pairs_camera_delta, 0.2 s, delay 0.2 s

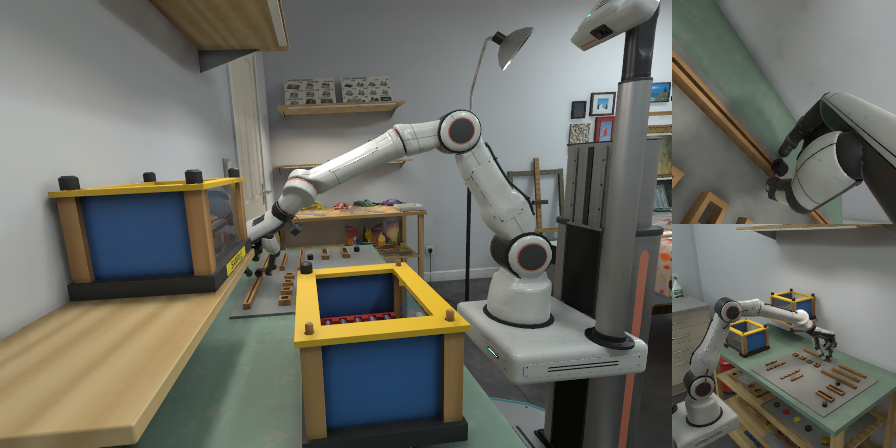R -229 137 983, -3 84 54, -100 2 -9, 18, tips 21 38 176, 22 95 178, 9 61 105, -14 57 94, -30 55 85. Base. Camera 342, -5 -98 -18

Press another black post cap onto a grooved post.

position x=+0 y=-1 z=+3 rotation rx=-15.1 ry=+1.4 rz=-0.7 grip=+1 thumb thumb_x=+0 thumb_y=+0 thumb_z=+0 index index_x=+0 index_y=-1 index_z=+0 middle middle_x=+0 middle_y=+0 middle_z=-1 ring ring_x=+0 ring_y=+0 ring_z=+0 little little_x=+0 little_y=+0 little_z=+0 | base forward=+0 left=+0 turn_left=+0.0
